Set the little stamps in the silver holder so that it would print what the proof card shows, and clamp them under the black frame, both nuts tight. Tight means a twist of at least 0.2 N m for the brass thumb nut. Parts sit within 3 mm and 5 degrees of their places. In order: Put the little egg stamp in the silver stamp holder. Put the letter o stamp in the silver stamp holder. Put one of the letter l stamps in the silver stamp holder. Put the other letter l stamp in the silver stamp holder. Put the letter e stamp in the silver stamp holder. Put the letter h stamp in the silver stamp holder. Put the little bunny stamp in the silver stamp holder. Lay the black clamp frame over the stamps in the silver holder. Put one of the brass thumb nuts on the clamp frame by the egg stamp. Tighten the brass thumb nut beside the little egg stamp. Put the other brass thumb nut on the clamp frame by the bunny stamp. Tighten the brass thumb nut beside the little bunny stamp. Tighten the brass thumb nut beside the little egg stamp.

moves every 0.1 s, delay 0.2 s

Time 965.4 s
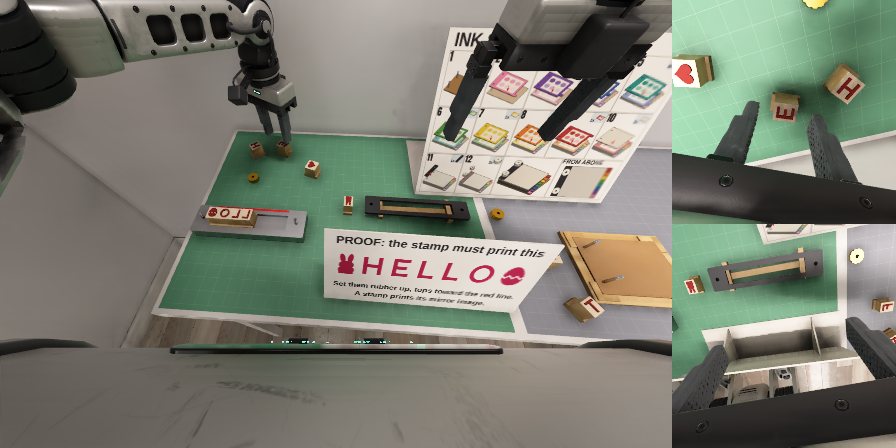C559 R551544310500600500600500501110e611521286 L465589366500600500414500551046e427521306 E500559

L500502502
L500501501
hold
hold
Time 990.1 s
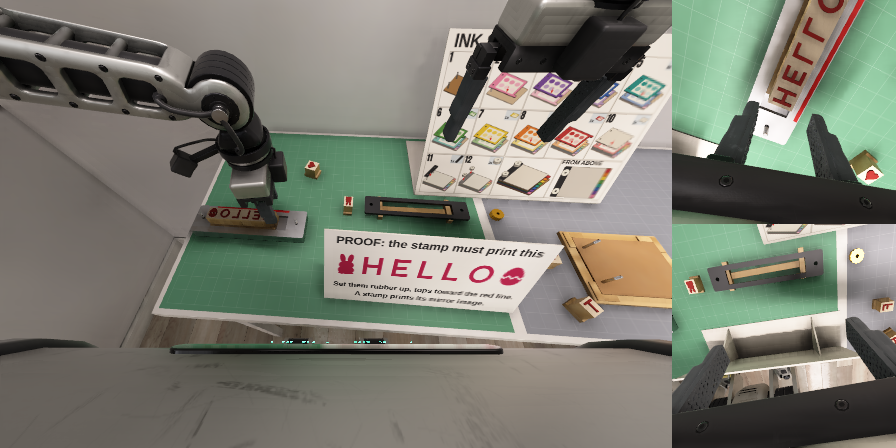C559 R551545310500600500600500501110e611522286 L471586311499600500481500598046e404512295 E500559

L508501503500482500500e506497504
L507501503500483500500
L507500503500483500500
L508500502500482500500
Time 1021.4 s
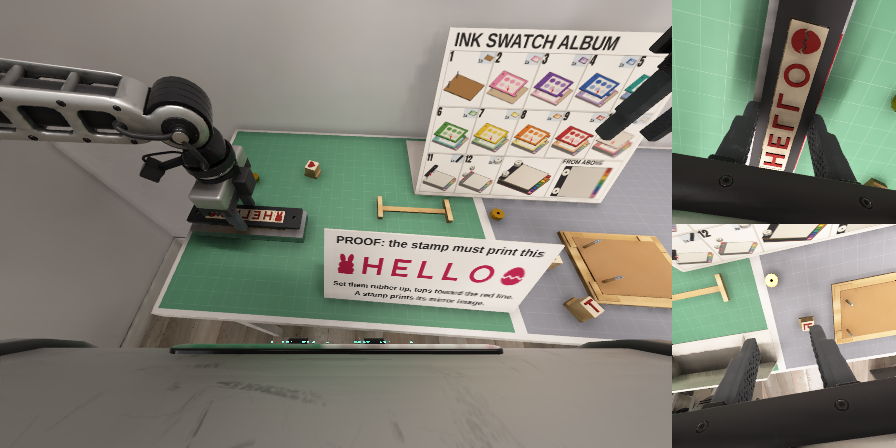C559 R593545312500600500600500498047e628519256 L455593311499600501506499600045e391517285 E500559

hold
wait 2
L500501500
hold
L500502500
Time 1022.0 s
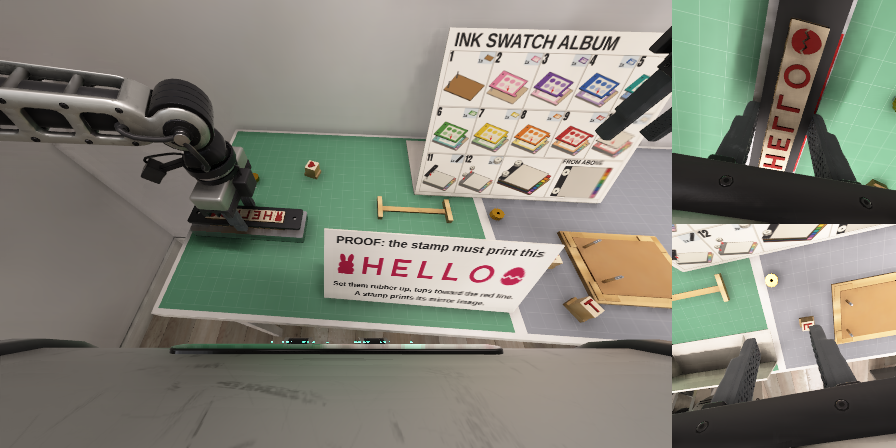C559 R593545312500600500600500498047e628519256 L455594311499600501506499600045e391517285 E500559

L500503500
L500503500
L500503500
L500503500
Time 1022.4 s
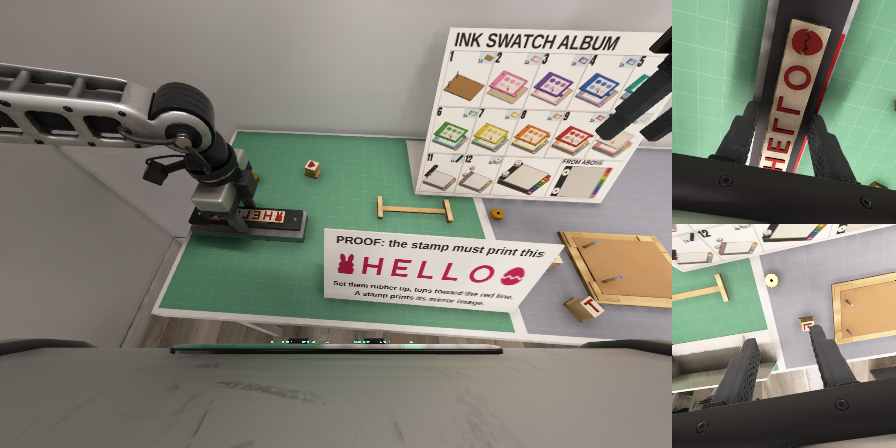C559 R593545312500600500600500498047e628519256 L455595311499600501506499600045e391518285 E500559

L500503500
L501503500
L501502500
L500502500
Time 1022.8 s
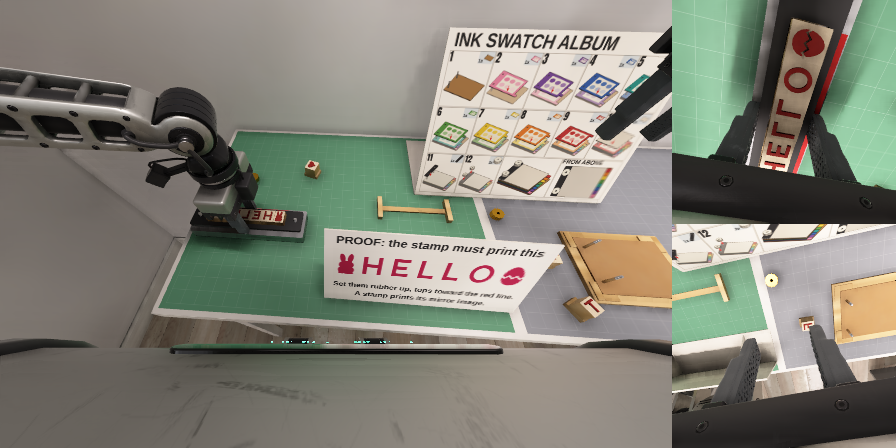C559 R593545312500600500600500498047e628519256 L455596311499600501506499600045e392519285 E500559

hold
L499502500
hold
L500501500
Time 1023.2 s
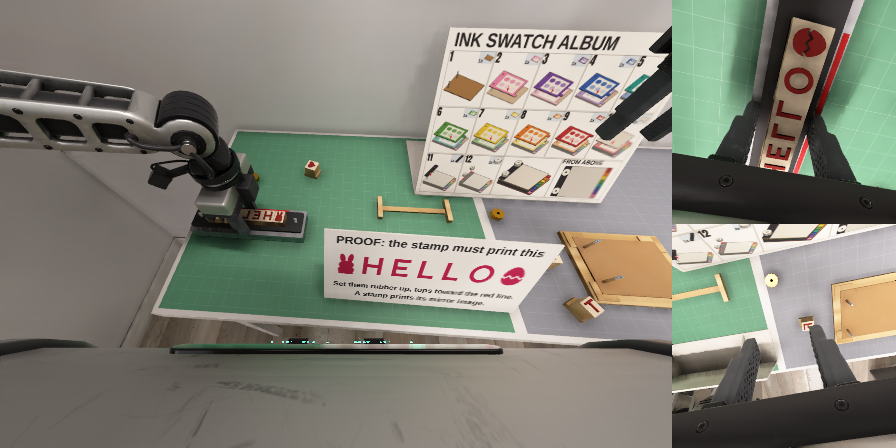C559 R593545312500600500600500498047e628519256 L455597311499600501506499600045e392519286 E500559

hold
L500502500
hold
L500500500
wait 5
L500500500500500500514
L500500500500500500513
hold
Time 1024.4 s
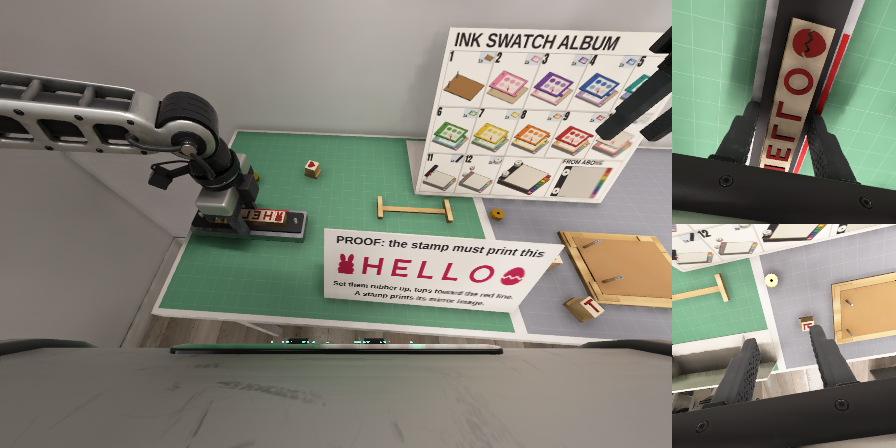C559 R593545312500600500600500498047e628519256 L455597311499600501506499600053e392519286 E500559

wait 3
L500499500
L500497500
L500493500
L500490500
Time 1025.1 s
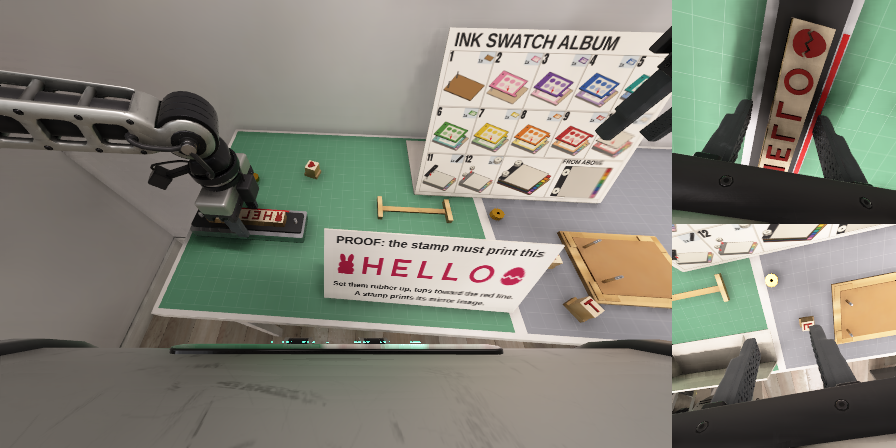C559 R593545312500600500600500498047e628519256 L455596311499600501506499600058e391519285 E500559

L500488500499500499500
L500486501
L500484506500499500500
L499484513500496500495
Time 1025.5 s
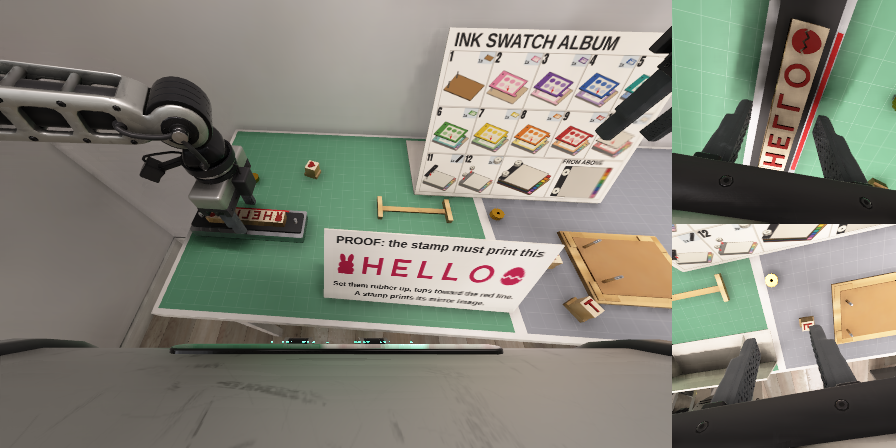C559 R593545312500600500600500498047e628519256 L455591311500600500506500600058e391517284 E500559

L496490520500491500500
L494496526500486500500
L493499529500484500500
L493501529500483500494
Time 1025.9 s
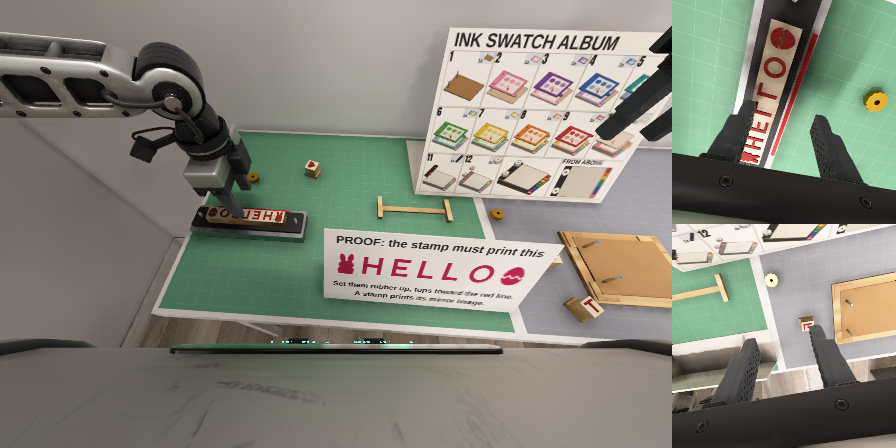C559 R593545312500600500600500498047e628519256 L454587319500600500494500600053e392515285 E500559

L494502529500483500500
L494502529500484500500e511499510
L495504527500487500500
L497507524501490500500
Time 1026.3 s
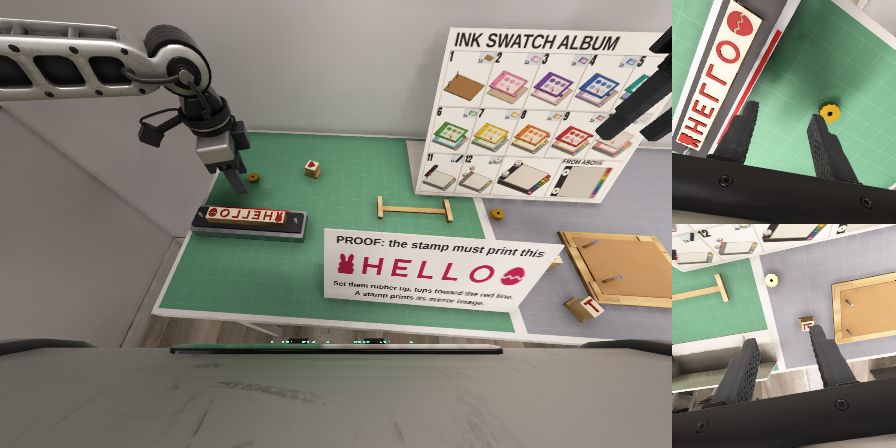C559 R593545312500600500600500498047e628519256 L451587331500600499469501595047e395516288 E500559

L498510518500493500500
L498512514500496500497
L499512511501497500500
L499511510
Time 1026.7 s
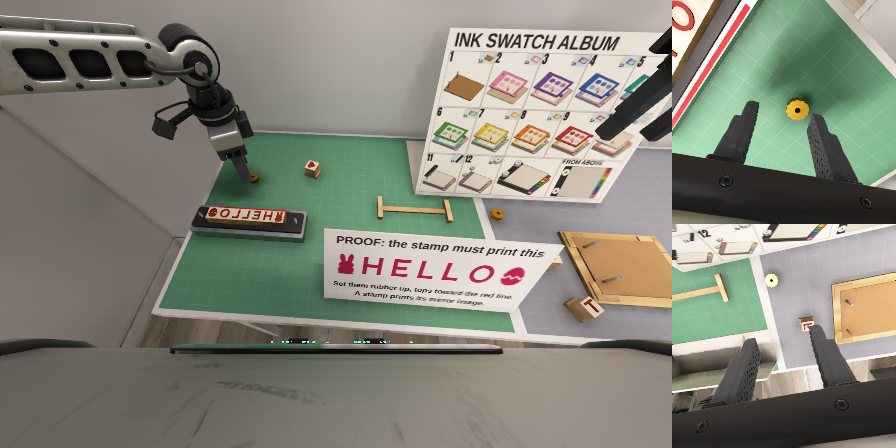C559 R593545312500600500600500498047e628519256 L449591340500600499459501591047e399518292 E500559

L499507507500499501500
L500504505
L500502502500499500500
hold
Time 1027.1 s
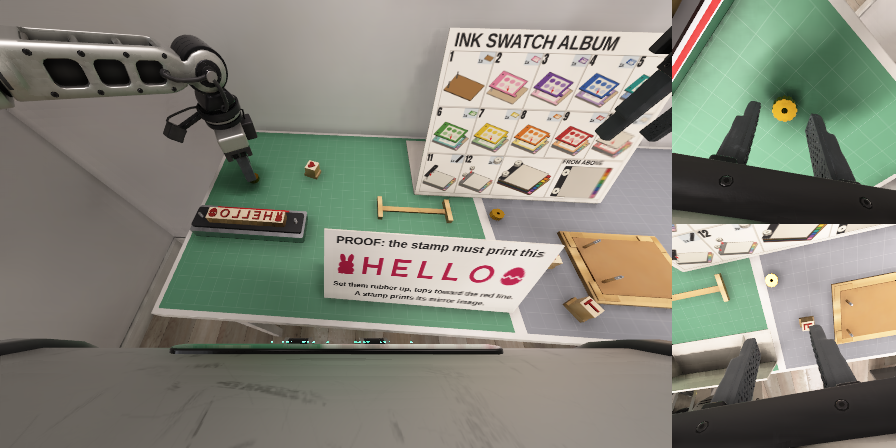C559 R593545312500600500600500498047e628519256 L449595343500600499457500590044e401520294 E500559

hold
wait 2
L500501500
L500502500500500500497
L500504500
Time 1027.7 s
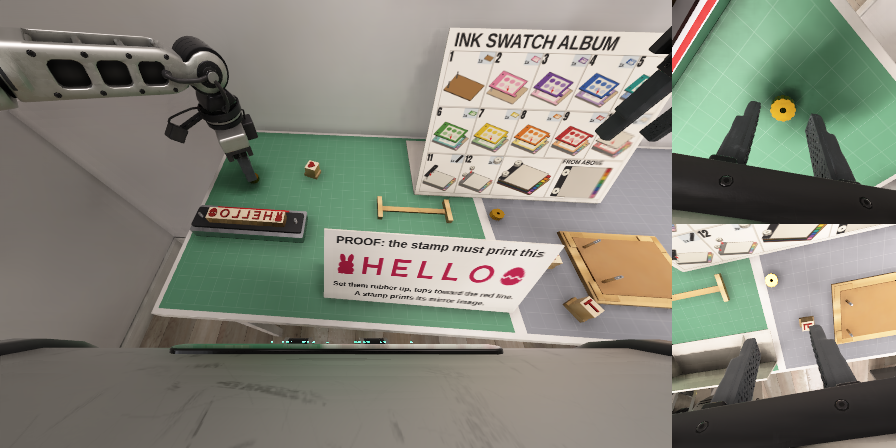C559 R593545312500600500600500498047e628519256 L449595343500600500456500590044e400520294 E500559

L500505500
L500506499
L500506499
L500505500
